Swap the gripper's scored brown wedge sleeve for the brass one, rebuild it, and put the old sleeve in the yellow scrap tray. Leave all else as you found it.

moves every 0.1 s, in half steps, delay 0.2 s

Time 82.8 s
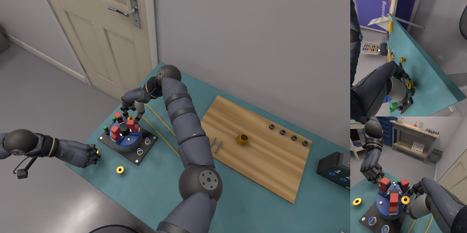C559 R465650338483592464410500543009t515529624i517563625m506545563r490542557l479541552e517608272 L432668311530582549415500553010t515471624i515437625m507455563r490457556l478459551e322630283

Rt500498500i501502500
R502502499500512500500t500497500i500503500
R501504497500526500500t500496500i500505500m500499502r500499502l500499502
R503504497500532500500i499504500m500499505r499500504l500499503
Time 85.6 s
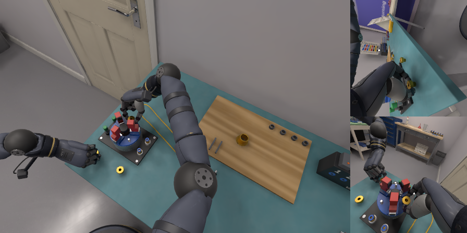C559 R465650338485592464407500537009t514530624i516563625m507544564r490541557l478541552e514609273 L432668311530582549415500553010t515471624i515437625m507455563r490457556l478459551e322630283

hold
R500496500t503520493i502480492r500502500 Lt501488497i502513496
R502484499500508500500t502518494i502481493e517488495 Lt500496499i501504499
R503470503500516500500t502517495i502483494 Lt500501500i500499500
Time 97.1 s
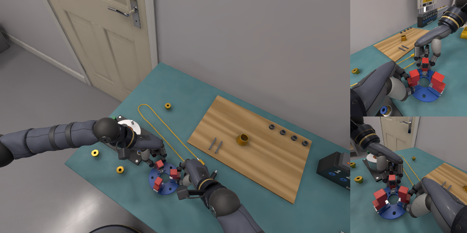C559 R507666290453588501503500600005t515533624i516561626m507545562r490543556l478542551e562602195 L490666301522588458412500453005t516467624i517440626m507455563r490458556l478458551e378631299

hold
Rt502526489i504474487m500500501r500500501l500500501 L496500502500500500500t501484495i502517494r500499500
Rt501512496i502488495m500500504r500498503l501499503 Lt500501500i500501500r500500499
R502498499t499495500i499505499m500499509r500497505l501498506 Lt500502500i500498500r500501500
Rt499489500i498510500m500500508r500498509l501498507 Lt500503500i500497500r500501500
Rt499488500i498511500 Lt500503500i500496500
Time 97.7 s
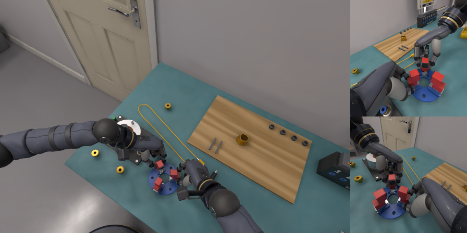C559 R507666290453588501503500600005t516533624i517561625m507544565r490542558l478541553e562602195 L489666302522588459412500453007t516469624i517439626m507455563r490458556l478458551e378631299

Rt500492500m500500502r500500504l500499503 Lt500507500i500492499m500501503r500500502l500501501
R500496500t500498500i500502500m500500502 L499496503t500508500i499490499m500501507r500499504l501503503
R503490501 L499492503t499505500i498494499m500502507r500501505l500501504e498488505
R506480499m499500502 L496482506i499498500m500500506r500501503l500501503
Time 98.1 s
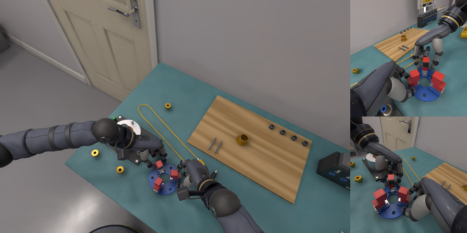C559 R507666290453588501503501600022t515521624i515572625m507544572r490540566l479539559e562602195 L489666302522588459412500453015t516474624i517432626m507456565r490459557l478459551e378631299

R511470500 L495470509m500500505r500502504l500499504
R515452500m500499501 L493450514
R519440498 L490438517r500500502
R519442498 L490442517r500500502l500500501
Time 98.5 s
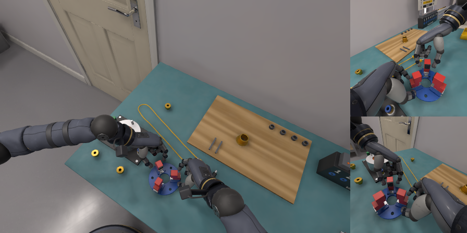C559 R509661290453588501503501600021t515522624i515572625m506544574r490540566l479539559e562600193 L488661303522588459412500453020t515478624i515428625m507457573r490460563l478460557e377627301

R514456498 L492456512
R509476500 L496474506r500500502
R503492501 Lr500499501l501501501
Ll501501502
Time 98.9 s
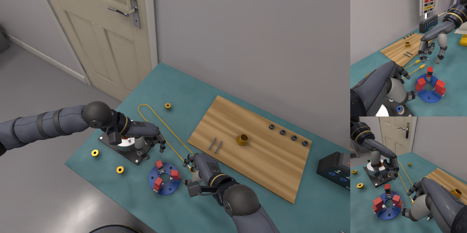C559 R513650290453588501503500600021t515522624i515572625m506543575r490540566l479539559e562598190 L487650307522588459412500453020t515478624i515428625m507457574r490461565l478460558e376623302

Ll501501501
hold
Lt500504501i500495501m499500505
Lt500514502i502484502m498496522
Lt500525500i503475500m498475542
Lt500528498i506475498m500451542
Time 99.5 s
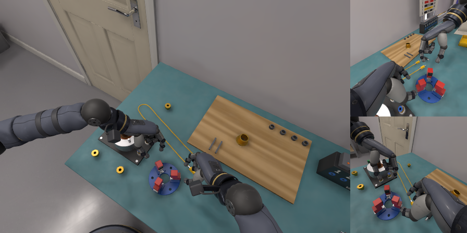C559 R513649290453588501503501600021t515522624i515572625m506543575r490540566l479539559e562598190 L487649307522588459412500453025t515480625i516424626m506457578r490460566l479461559e377623302

Lt500520497i504484497m501444525
Li505492498m501465507
Lm501483500
hold
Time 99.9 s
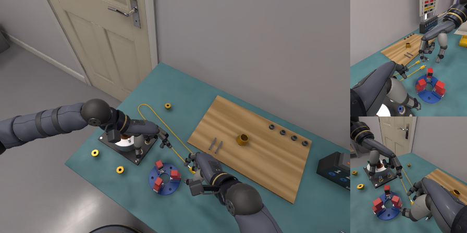C559 R513649290453588501503501600021t515522624i515572625m506543575r490540566l479539559e562598190 L487650307522588459412500453095t515510624i521397625m506403626r490460566l479461559e377623302

hold
hold
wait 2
R486490523501500493500t500495500i500505500 L487494510506500504500t500489501i500507500m500508500
R471480548501500487500 L472486521514500507500t500484501i500512500m500513500
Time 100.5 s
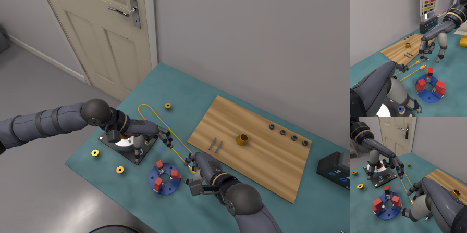C559 R513649290453588501503501600021t515522624i515572625m506543575r490540566l479539559e562598190 L487650307522588459412500453096t515512623i524396625m506394625r490460566l479461559e377623302

R455470572501500482500e500504596 L455478533520500511500t500486500i500512500m500513500
R445462589499500477500e492502621 L443474540523500514500t500488500i500511500m500512500
R440456598500500474500e479494638 L436468548529500516500t500486500i500513500m500512500
R438460599500502474500e463490640 L434468549529500516500t500493500i500512500m500512500e458450509
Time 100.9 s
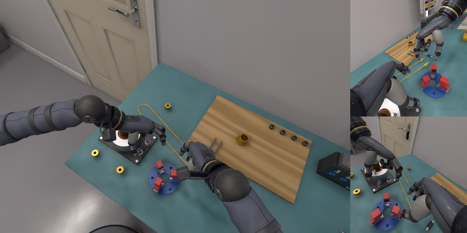C559 R507645302463593501503500600028t515517624i515577625m506543575r490540566l479539559e562600210 L480646312516594469412500453072t515496624i524409625m506408625r490460566l479461559e371617305

R438458599501502471500e453480636 L433468547530500518500t500495500i500505500m500511500
R438458597501500473500 L437472545529500516500t500497500i500505500m500505500
R439460596500500474500 L452500534523502512500i500503500m500503500
R443464590500500474500 L468526523515502509500t500501500i500501500m501500500
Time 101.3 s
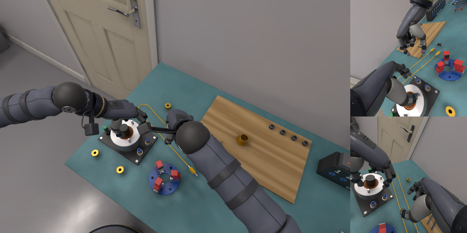C559 R495636324482598500503500600028t515517624i515577625m506543575r490540566l479539559e552596239 L465640324505599491412500453049t515486624i524421625m506423625r490460566l479461559e362607306

R453472573502500480500 L485538511t500493499i500504499m500505499r500500499l500500499
R468480551501500487500 L496536502t500498500i500501500m500501500r500500501l500500501
R487490525501500493500 L501532497t500491499i499505499m500504499r500500499l500500499
L501526497t500501501i500499501m500498501r500500501l500500501
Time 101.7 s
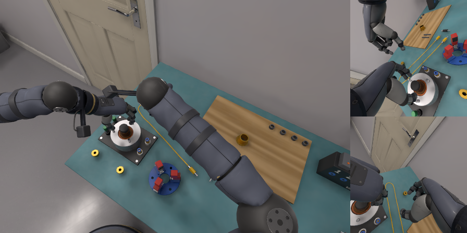C559 R484629342498600500503500600028t515517624i515577625m506543575r490540566l479539559e537590258 L459645329500600500411500453041t515481624i524426625m506426625r490460566l479461559e359610305

L502516499
R499500498
Lt500502500i500499500
hold
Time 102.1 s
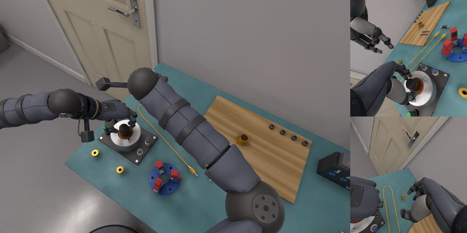C559 R484628343500600500503500600028t515517624i515577625m506543575r490540566l479539559e536590259 L459650328500600500412500453041t515481625i524425626m506425625r490460567l479461560e359612305

Lt500494500i500506500m500505500r500500499
Lt500487500i500513500m500512500
Lt500487500i500513500m500513500
Lt500487499i500513499m500513499
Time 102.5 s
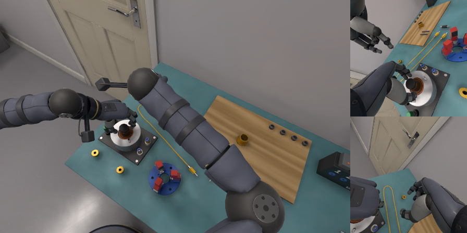C559 R483628343500600500503500600028t515517624i515577625m506543575r490540566l479539559e536590259 L459650328500600500412500453036t515479625i524428626m506427626r490460566l479461560e359612305

Lt501492497i499506498m500502498l500500499
Lt503476491i497512495m499508495r500500498l500500497
Lt505463483i496518492m499514492r500500497l501500497
Lt504469488i497517494m499512494r500500497
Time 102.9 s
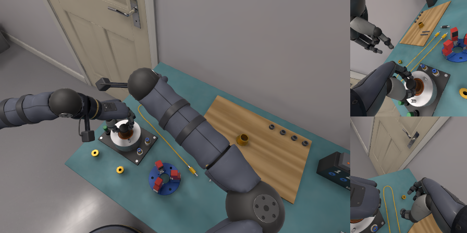C559 R483628343500600500503500600028t515517624i515577625m506543575r490540566l479539559e536590259 L459650328500600500412500453024t515474625i524434626m506435626r490460566l478461559e359612305

Lt504474490i498516495m500511495r500500497l501499498
L500496500r500500497l501500498
L500492500r500500497l500500498
L500490500r500500497l500500498
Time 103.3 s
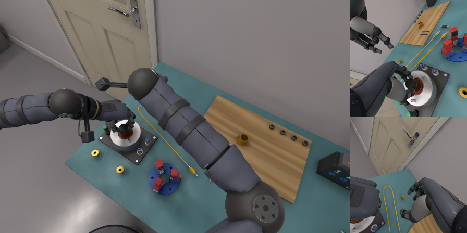C559 R483628343500600500503500600028t515517624i515577625m506543575r490540566l479539559e536590259 L459650328500600500411500453022t514472624i524434626m506435625r490460562l479460556e359612305

L502488499t505470489i497518494m499512495l500500498
L501486497t505466486i497520493m499514494r500499498l500499498
L501484497t506463483i497522492m499515493r500499498l500499498
L499492498t505466485i497520492m500513494
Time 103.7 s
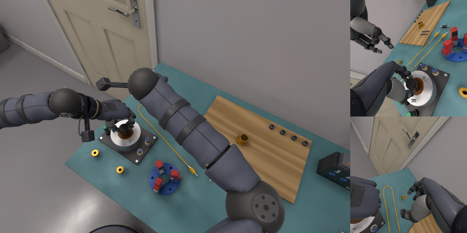C559 R483628344500600500503500600028t515517624i515577625m506543575r490540566l479539559e536590259 L459649328500600500412500453022t514472624i524434626m506436625r490460559l479460553e359611305

L501494502t504474490i497516494m501509496r499499498l500499499
L501492502l500499499
L499490498t504474491i497517495r500498499
L499486498
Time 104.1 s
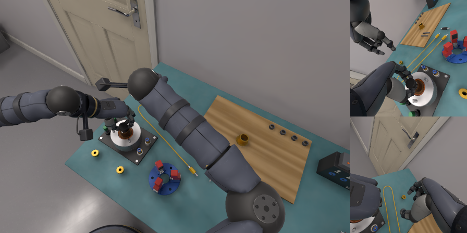C559 R483628343500600500503500600028t515517624i515577625m506543575r490540566l479539559e536590259 L459647328500600500412500453022t515471624i524433625m506436624r490459556l478459551e359610305

L499484498
L500490500
hold
hold
